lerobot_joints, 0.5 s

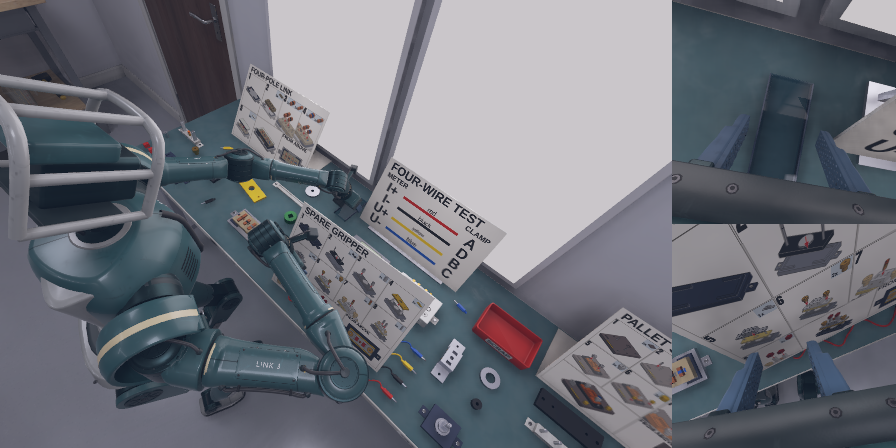R joints 88 40 -81 135 -106 96 89, 362 -106 188, 34 4 -94, 8 -100 -1, 50. L joints 69 6 -71 46 -139 70 58, 687 105 38, 46 12 -88, 28 -96 2, 73. Torso joints 320. Base. Camera 191 -473 953, 35 46 -81, 86 -50 9
{"right_j1.pos": 87.9, "right_j2.pos": 39.9, "right_j3.pos": -81.2, "right_j4.pos": 135.5, "right_j5.pos": -106.2, "right_j6.pos": 95.7, "right_j7.pos": 89.1, "right_grip.pos": 45, "left_j1.pos": 68.9, "left_j2.pos": 6.3, "left_j3.pos": -71.2, "left_j4.pos": 45.6, "left_j5.pos": -139.1, "left_j6.pos": 69.5, "left_j7.pos": 58.3, "left_grip.pos": 67, "t1.pos": 319.5, "forward.pos": 0.0, "left.pos": 0.0, "turn_left.pos": 0.0}

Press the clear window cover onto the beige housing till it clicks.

{"right_j1.pos": 87.9, "right_j2.pos": 39.8, "right_j3.pos": -81.2, "right_j4.pos": 135.5, "right_j5.pos": -106.2, "right_j6.pos": 95.7, "right_j7.pos": 89.1, "right_grip.pos": 45, "left_j1.pos": 67.8, "left_j2.pos": 4.3, "left_j3.pos": -71.7, "left_j4.pos": 40.4, "left_j5.pos": -139.6, "left_j6.pos": 65.7, "left_j7.pos": 57.1, "left_grip.pos": 67, "t1.pos": 319.6, "forward.pos": 0.0, "left.pos": 0.0, "turn_left.pos": 0.0}
